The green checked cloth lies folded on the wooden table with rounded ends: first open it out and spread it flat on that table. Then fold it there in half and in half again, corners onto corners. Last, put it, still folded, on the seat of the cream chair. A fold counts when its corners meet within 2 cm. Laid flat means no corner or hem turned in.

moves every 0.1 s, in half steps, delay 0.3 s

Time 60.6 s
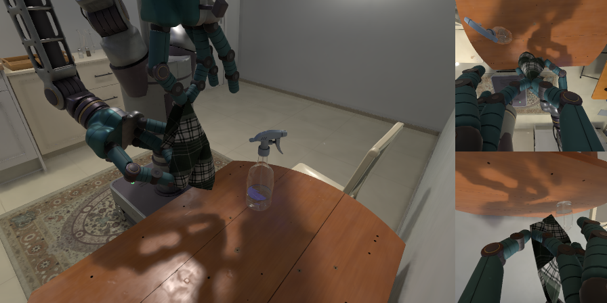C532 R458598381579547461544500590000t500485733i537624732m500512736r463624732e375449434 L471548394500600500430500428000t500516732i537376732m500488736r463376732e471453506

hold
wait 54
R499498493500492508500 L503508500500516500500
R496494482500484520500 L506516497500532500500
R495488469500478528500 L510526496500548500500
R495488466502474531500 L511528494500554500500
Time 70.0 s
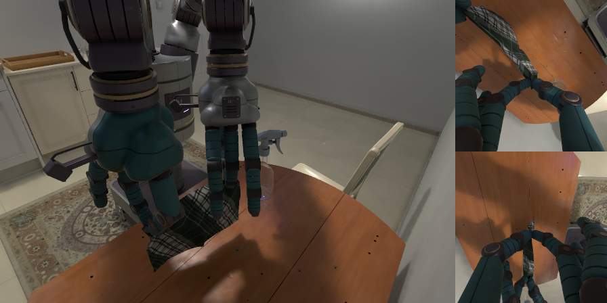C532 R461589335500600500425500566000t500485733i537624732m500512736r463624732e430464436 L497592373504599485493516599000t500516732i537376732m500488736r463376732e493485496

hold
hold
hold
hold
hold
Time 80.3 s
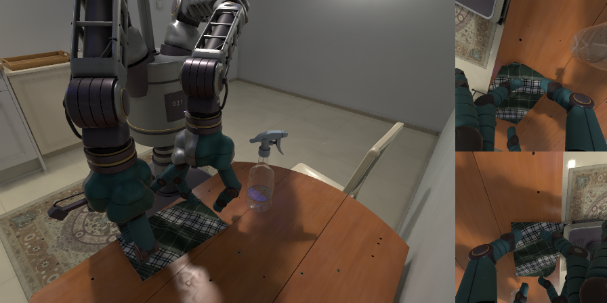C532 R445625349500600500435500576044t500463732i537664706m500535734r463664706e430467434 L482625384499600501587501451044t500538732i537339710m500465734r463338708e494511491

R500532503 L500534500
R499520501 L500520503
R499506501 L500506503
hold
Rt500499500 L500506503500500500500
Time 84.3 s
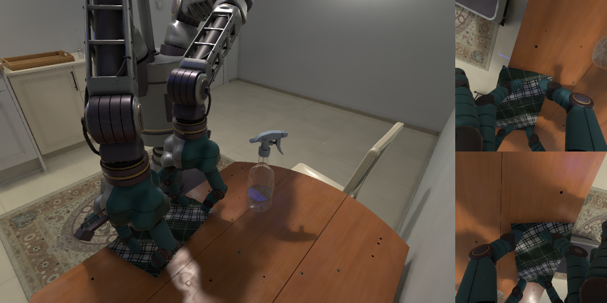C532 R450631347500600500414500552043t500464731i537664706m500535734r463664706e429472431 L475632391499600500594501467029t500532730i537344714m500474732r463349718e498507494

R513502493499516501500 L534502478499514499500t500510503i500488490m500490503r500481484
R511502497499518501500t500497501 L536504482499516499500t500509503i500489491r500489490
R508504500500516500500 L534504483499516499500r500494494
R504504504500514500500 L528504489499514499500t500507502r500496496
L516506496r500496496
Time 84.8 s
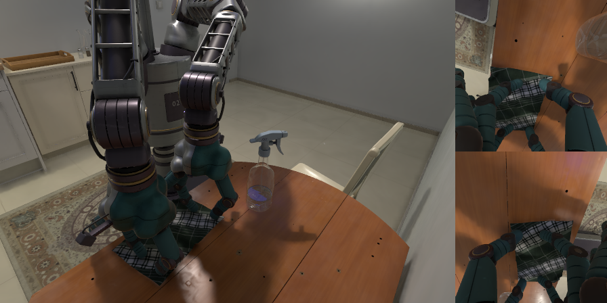C532 R453631344500600500421500562043t500463732i537664706m500535734r463664707e432476430 L483631385499600500590501456043t500537732i537336707m500466735r463342712e494513491

R501502504
Rt500497500 Lt500504501r500496496
Lt500503501r500496496
Lr500496497
hold
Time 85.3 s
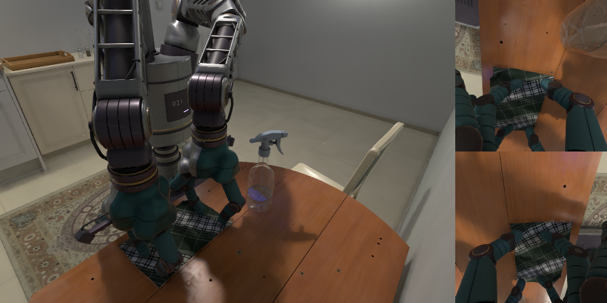C532 R454631344500600500425500566044t500462732i537664706m500535734r463664706e433476431 L485631383500600500587500451046t500539732i537336707m500465735r463345715e493515491

R500494503 L501498504t500502500
R499484504 L501488504t500501500r500494494
R493470504t500500501 L498474507500504500500r500494494
R486460505t500501500 L496460513500512500500t500498500r500494494
R474452505500502500500 L494452520500520500500t500497499r500493494
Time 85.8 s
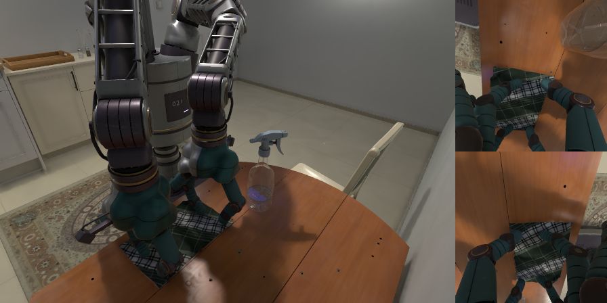C532 R454630344500600500424500566046t500461732i537664706m500535734r463664707e433476431 L486630383500600500587500451047t500541733i537336707m500465735r463342712e494514491

R465450507 L495448524500526503500e527472513
R463454505500502500500t500501500 L493452524500526503500r500494494
R470460507500502500500 L494460520501522501500t500499500
R483476505 L497476514r500497497
R491490503 L497490508501504501500r500496496
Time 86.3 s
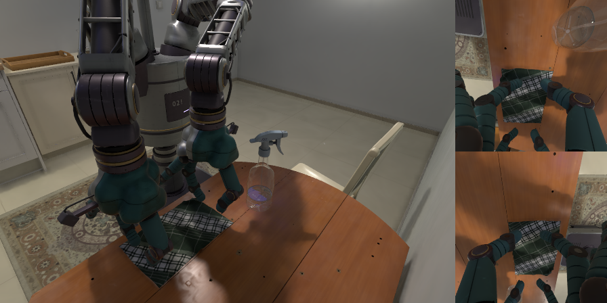C532 R447618345501600499425501566045t500462732i537664706m500535734r463664706e429466434 L484618388500600499577499436045t500538732i537336707m500465735r463339710e500505495

Lr500496496
Lr500496496
Lr500496496
Lr500496496
R500502503 L500502503r500496496
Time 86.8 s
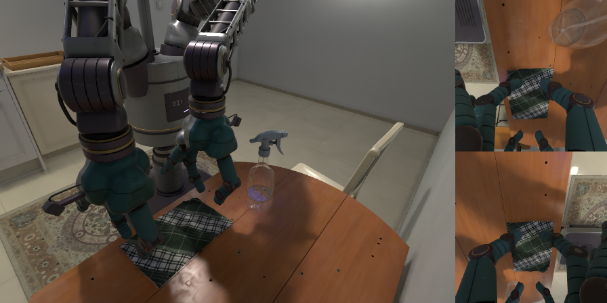C532 R445616345500600500426500567044t500462732i537664706m500535734r463664706e428464434 L484616389500600500574500433044t500538732i537336707m500465735r463343713e502502496

R500514503500498500500 L499516504500498500500r500496496
R501532501500496500500 L497532506500496500500r500496497
R501548499500496500500 L494548508500494500500r500495496
R501556499500496500500 L494554508r500493494
R500552500 L496552507500496500500r500494494
R500544503497498500500 L499544504r500494494
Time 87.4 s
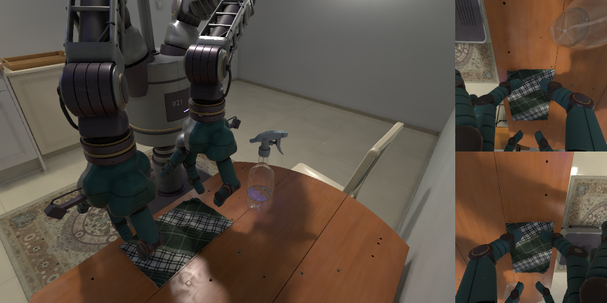C532 R445620345500600500424500565044t500462732i537664706m500535734r463664706e428467433 L483620389500600500575500434044t500538732i537336707m500465735r463345715e501505495

R500528503 L500528503
R500516503 L499518504r500493494
R500506503
L499504504
Lr500496496
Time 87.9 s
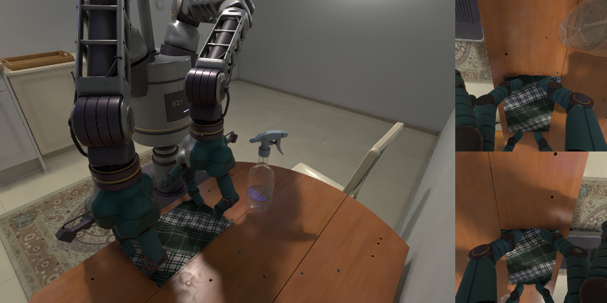C532 R445631345500600500423500564044t500462732i537664706m500535734r463664706e430474430 L483631390500600501577501436044t500538732i537336707m500465735r463343713e500510494

hold
hold
Rt500505500m500495500 Lt500495500m500505500
hold
Rt500505500m500495500 Lt500495500m500505500
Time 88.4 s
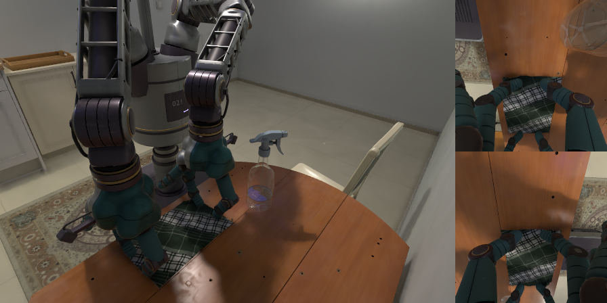C532 R445631345500600499423501564044t500462732i537664706m500535734r463664706e430473430 L483631390500600500577500436044t500537732i537336707m500465735r463340710e500510494

Rt500505500m500495500 Lt500495500m500505500
Rt500505500m500495500 Lt500496500m500505500
Rt500505500m500495500 Lt500496500m500505500
Rt500505500m500495500 Lt500496500m500505500
Rt500505500m500495500 Lt500496500m500505500
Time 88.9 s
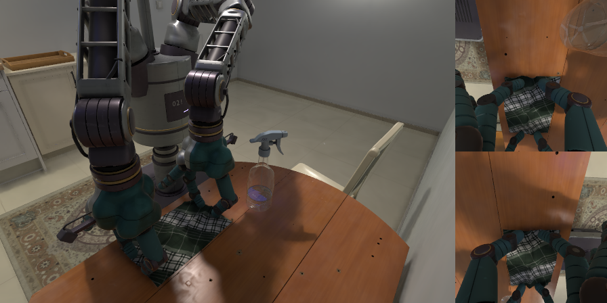C532 R446631345500600499423501564030t500469732i537664706m500527734r463664706e430473430 L483631389500600500577500436030t500531732i537336707m500473735r463340711e500510494

Rt500504500m500495500 Lt500496500m500505500
Rt500504500m500495500 Lt500496500m500505500
Rt500504500m500495500 Lt500496500m500505500
Rt500504500m500495500 Lt500496500m500505500
Rt500504500m500495500 Lt500496500m500505500
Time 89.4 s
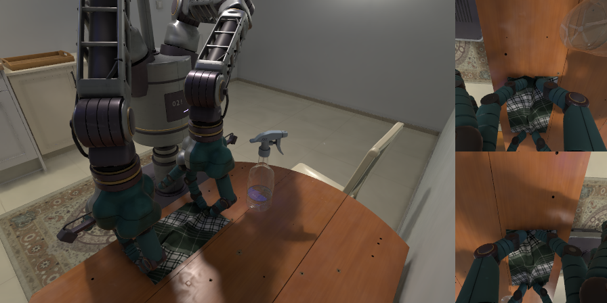C532 R446631345500600499423501564016t500476732i537664706m500520735r463664706e430473430 L483631389500600500577500436017t500526731i537336707m500480735r463340711e500510494

Rt500504500m500495500 Lt500496501m500505500
Rt500504500m500495500 Lt500496501m500505500
Rt500504501m500495500 Lt500496500m500505500
Rt500504501m500495500 Lt500495500m500505500
Rt500504500m500495500 Lt500495500m500505500
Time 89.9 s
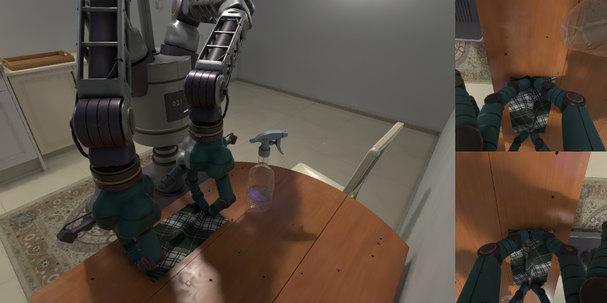C532 R445631345500600499423500564003t500481731i537664706m500513735r463664706e430474430 L483631389500600500577500436004t500520732i537336707m500487735r463340711e500510494

Rt500505500m500495500 Lt500499500m500502499
Rt500506500 Lt500494498i500502502m500510496r500498498
Lt500489496i500507506m500517493r500502502
Rt500507499 Lt500486494i500512510m500522490r500507506
Rt500506497i500498502m500490496r500499502 Li500511509r500510508
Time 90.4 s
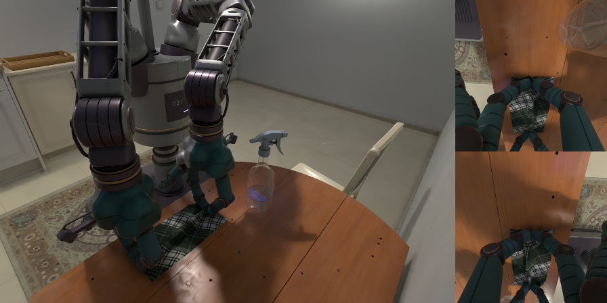C532 R446631345500600499423501564000t500485732i537664706m500508736r463664706e430473430 L483631389500600500577500436000t500518732i537336707m500489735r463340711e500510494

Rt500511495i500494506m500483492r500492507 Li500510508r500511508
Rt500515493i500490508m500476488r500490508 Li500510507r500509506
Ri500490508r500490508 Li500510507r500506504
Ri500490508m500477489r500490508 Li500507505r500507504
Ri500490507r500490507 Li500507505r500508505
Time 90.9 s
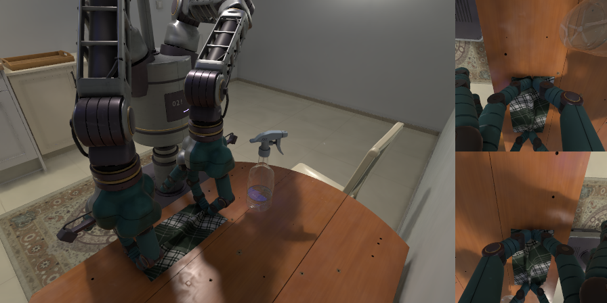C532 R446631345500600499423500564000t500487733i537661710m500509736r463659711e430473430 L483631389500600500577500436000t500518732i537350719m500490735r463353721e500510494

Ri500489507r500489507 Li500504502
Ri500489507r500489507 Li500500499r500506503
Ri500489506r500489506
Rt500514494i500490505r500490505 Lr500503501
Rt500507495i500501500m500485492r500501499 Lr500504502
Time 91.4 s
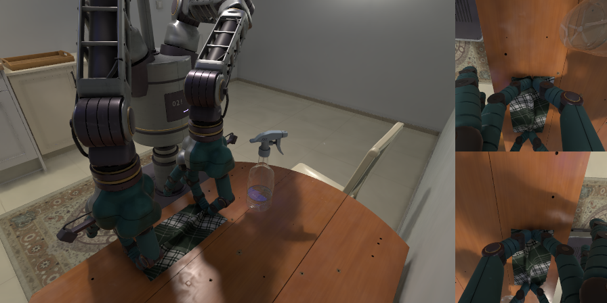C532 R446631345500600499423500564000t500487732i537643722m500509736r463643722e430473430 L483631389500600500577500436000t500518732i537364728m500490735r463363727e500510494

R499502504t500494498i500517490m500503496r500517489 Li500492495r500505502
Rt500484500i500525483m500517499r500526483 Lr500505502
Rt500483500i500520485m500518500r500524483 Lr500504502
Rt500487501i500514489r500513490 Lr500504501
Rt500491501i500507494r500506495
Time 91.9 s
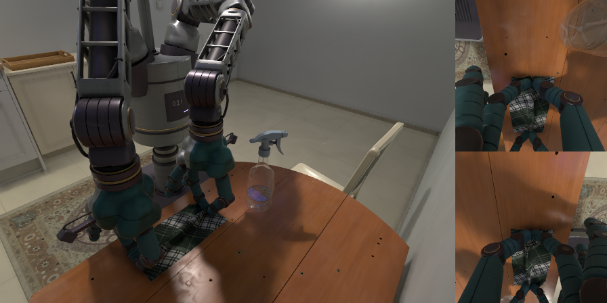C532 R445631345500600499423500564000t500484731i537646721m500511734r463645721e430474430 L483631389500600500577500436000t500518732i537365729m500490735r463371731e500510494

Rt500494500
Rt500496500m500501500
Ri500504496
Rt500498500i500504496m500499500
Rt500503499i500503497m500494498r500498502
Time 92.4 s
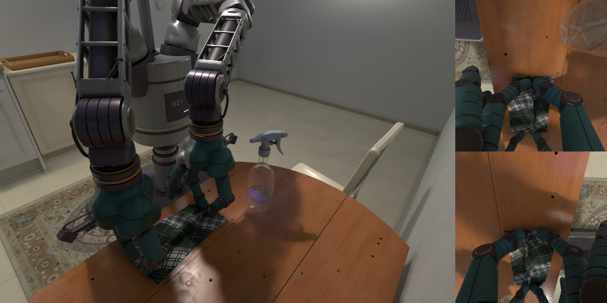C532 R445631345500600499423500564031t500468732i537660710m500527735r463665706e430473430 L483631389500600500577500436000t500518732i537363727m500490735r463376732e500510494

Rt500505499i500502498m500491498r500496504
R500496503t500503499i500504496m500496498r500497503
R501492504t500498500i500506494m500506500r500500499
R504490507t500494501i500506494m500512502r500502497
R507492510m500511502r500505495
R506496509t500496501r500506494
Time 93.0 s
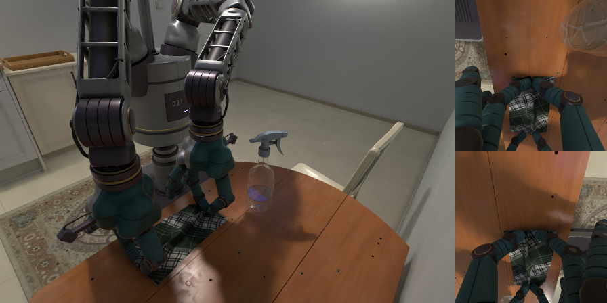C532 R445631345500600499423500564023t500470731i537657713m500521732r463662709e430473430 L483631389500600500577500436000t500518732i537363727m500490735r463376732e500510494

Ri500507494
Ri500510491r500506494
Ri500506494m500501500r500507494
Ri500504496r500507494
R500502503i500504496r500506494
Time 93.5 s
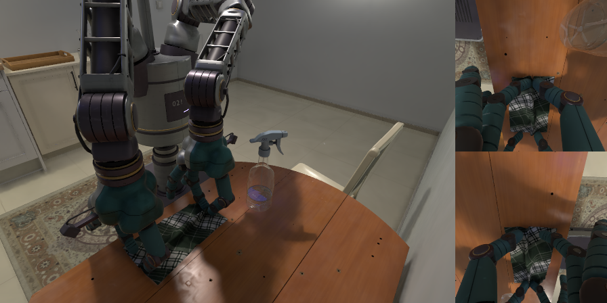C532 R446630346500600499423500564040t500464732i537659711m500533734r463657713e430472431 L483631389500600500577500436000t500518732i537363727m500490735r463376732e500510494

R501506501r500502498
R501510501i500506494r500502498
R501508501r500505495
R500506503r500505496
Ri500506494
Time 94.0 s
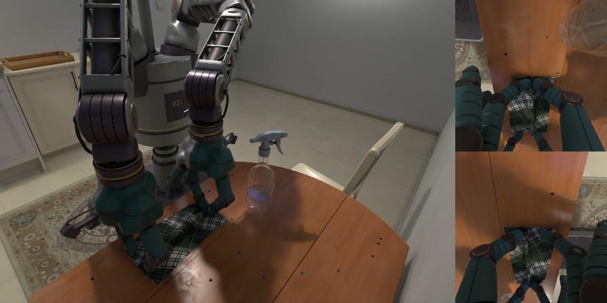C532 R447630346500600500423500564041t500464732i537661710m500534734r463661710e430473431 L483631389500600500577500436000t500518732i537363727m500490735r463376732e500510494

Rt500505500i500504496m500495500r500502498
hold
Rm500495500
Rt500505500m500495500
Rm500495500
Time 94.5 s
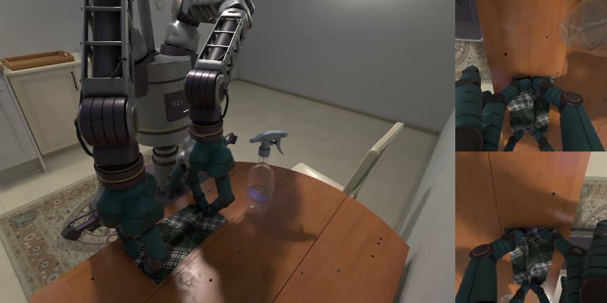C532 R447631346500600499423500564037t500466732i537659711m500531734r463665706e430473431 L483631389500600500577500436000t500518732i537363727m500490735r463376732e500510494

Rt500504500m500495500
Rt500504500m500495500
Rt500504500m500495500
Rt500504500m500495500
Rt500504500m500495500
